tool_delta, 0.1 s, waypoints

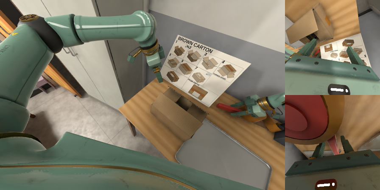R 560 555 259, -39 90 17, -40 0 -92, 52. L 78 336 360, 37 93 2, -7 1 100, 100. Base. Camera 583, 0 83 56, 100 0 0

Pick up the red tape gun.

R501500505500500500500 L500500500 B500500501
